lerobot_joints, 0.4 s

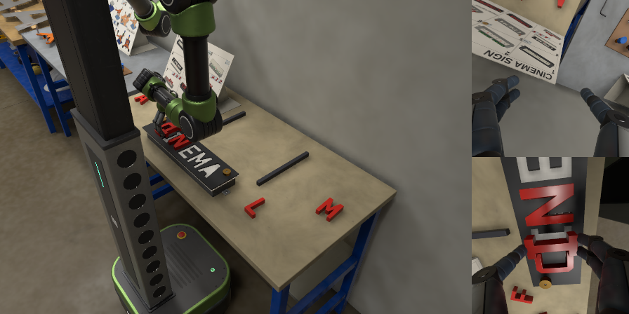R joints -88 -8 101 -40 -91 -94, 165 110 99, 1 -1 -100, -100 0 -1, 74, tips 0 -44 145, 12 47 146, -12 47 147. L joints 32 32 92 -41 -107 -122, 517 573 353, 0 0 -100, -31 95 0, 96, tips 0 57 146, 12 -56 147, -12 -56 147. Torso joints 826. Base. Camera -412 -993 961, 49 59 -64, 77 -64 0
{"right_j1.pos": -88.0, "right_j2.pos": -7.8, "right_j3.pos": 100.8, "right_j4.pos": -40.4, "right_j5.pos": -91.3, "right_j6.pos": -93.6, "right_grip.pos": 59, "right_thumb_x.pos": 0.0, "right_thumb_y.pos": -44.0, "right_thumb_z.pos": 144.9, "right_index_x.pos": 11.5, "right_index_y.pos": 47.1, "right_index_z.pos": 146.4, "right_middle_x.pos": -11.5, "right_middle_y.pos": 47.1, "right_middle_z.pos": 146.7, "left_j1.pos": 31.9, "left_j2.pos": 32.0, "left_j3.pos": 91.6, "left_j4.pos": -40.6, "left_j5.pos": -107.2, "left_j6.pos": -122.0, "left_grip.pos": 76, "left_thumb_x.pos": 0.0, "left_thumb_y.pos": 56.9, "left_thumb_z.pos": 145.7, "left_index_x.pos": 11.5, "left_index_y.pos": -55.9, "left_index_z.pos": 146.7, "left_middle_x.pos": -11.5, "left_middle_y.pos": -55.7, "left_middle_z.pos": 146.8, "t1.pos": 826.2, "forward.pos": 0.0, "left.pos": 0.0, "turn_left.pos": 0.0}

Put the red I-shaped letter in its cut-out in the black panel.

{"right_j1.pos": -88.1, "right_j2.pos": -7.8, "right_j3.pos": 100.4, "right_j4.pos": -40.4, "right_j5.pos": -91.0, "right_j6.pos": -93.4, "right_grip.pos": 47, "right_thumb_x.pos": 0.0, "right_thumb_y.pos": -20.8, "right_thumb_z.pos": 141.0, "right_index_x.pos": 11.5, "right_index_y.pos": 26.1, "right_index_z.pos": 144.4, "right_middle_x.pos": -11.5, "right_middle_y.pos": 26.1, "right_middle_z.pos": 144.6, "left_j1.pos": 31.8, "left_j2.pos": 32.0, "left_j3.pos": 91.6, "left_j4.pos": -40.6, "left_j5.pos": -107.2, "left_j6.pos": -122.0, "left_grip.pos": 76, "left_thumb_x.pos": 0.0, "left_thumb_y.pos": 56.9, "left_thumb_z.pos": 145.7, "left_index_x.pos": 11.5, "left_index_y.pos": -56.3, "left_index_z.pos": 146.6, "left_middle_x.pos": -11.5, "left_middle_y.pos": -56.6, "left_middle_z.pos": 146.7, "t1.pos": 826.2, "forward.pos": -0.1, "left.pos": 0.0, "turn_left.pos": 0.0}
